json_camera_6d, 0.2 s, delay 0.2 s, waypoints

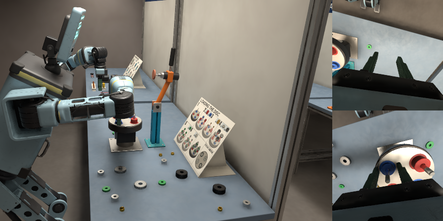R -251 54 1521, -6 94 32, -26 -33 91, 50. L -401 -140 1760, -6 94 32, -27 -33 91, 52. Base. Camera 719, 6 -95 -32
{"right": {"position": [-0.251, 0.054, 1.521], "rotation": [-0.963, 0.033, -0.267, -0.263, -0.326, 0.908], "gripper": 0.050}, "left": {"position": [-0.401, -0.140, 1.760], "rotation": [-0.962, 0.031, -0.271, -0.266, -0.328, 0.906], "gripper": 0.052}, "base": [0.000, 0.000, 0.000]}

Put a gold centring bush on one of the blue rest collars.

{"right": {"position": [-0.251, 0.047, 1.519], "rotation": [-0.966, 0.031, -0.257, -0.253, -0.326, 0.911], "gripper": 0.052}, "left": {"position": [-0.401, -0.140, 1.760], "rotation": [-0.961, 0.034, -0.275, -0.270, -0.325, 0.906], "gripper": 0.052}, "base": [0.000, 0.000, 0.001]}
